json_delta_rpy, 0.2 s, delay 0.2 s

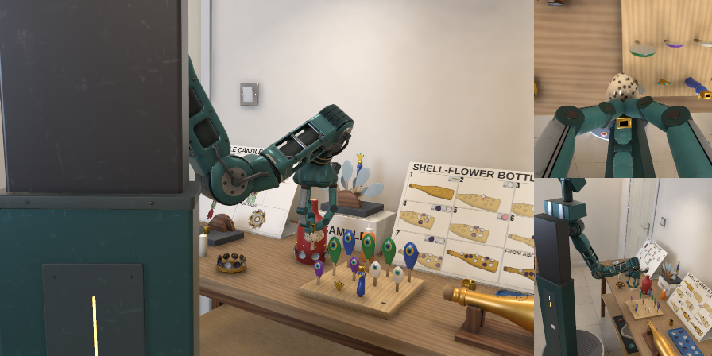R 323 -345 151, 0 -1 -100, -94 -33 0, 8, tips 0 -7 152, 7 4 151, -18 11 153. Base. Camera -716 -167 424, 99 -6 -16, -6 -100 2

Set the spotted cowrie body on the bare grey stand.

{"arm": {"position": {"x": 34.6, "y": 34.6, "z": -4.5}, "rotation": {"roll": -0.1, "pitch": 0.1, "yaw": -0.3}, "grip": 0.00}}
